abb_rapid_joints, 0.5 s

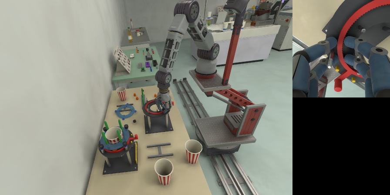R joints -38 40 114 -1 26 84, 633 311 173, 1 0 -100, 70 -71 1, 11, tips 18 -14 146, 18 13 147, -18 13 146, -18 -14 146. Torso joints 501. Base. Camera 739 1102 830, 1 -83 -56, -99 6 -11
MoveAbsJ [-38.0,39.6,113.8,-0.8,26.0,84.2], vmax, fine, tool0;
g_MoveTo 11.4;
Set_thumb [18.0,-14.4,146.5];
Set_index [18.4,13.0,146.6];
Set_middle [-18.4,13.1,146.2];
Set_ring [-18.4,-13.7,146.1];
Set_torso [501.1];
Set_base [0.0,0.0,0.0];

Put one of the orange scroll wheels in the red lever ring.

MoveAbsJ [-38.0,36.7,113.8,-0.8,28.9,84.1], vmax, fine, tool0;
g_MoveTo 23.5;
Set_thumb [18.0,-19.4,146.6];
Set_index [18.4,19.5,146.6];
Set_middle [-18.4,19.3,146.3];
Set_ring [-18.4,-19.6,146.8];
